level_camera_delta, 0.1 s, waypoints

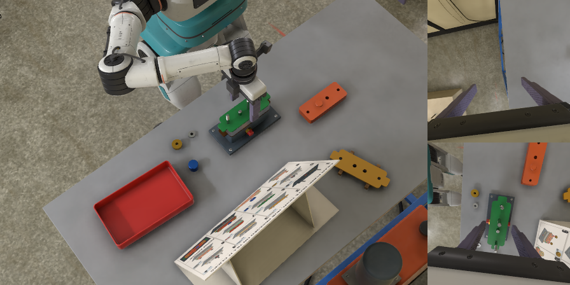R -3 1533 849, 0 100 0, 61 0 -79, 74. L 511 1504 1215, 0 100 0, -76 0 -65, 128. Base. Camera 2562, -5 90 43, 100 6 0

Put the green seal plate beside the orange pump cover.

R500505500500498500500 L500500500 B500500500
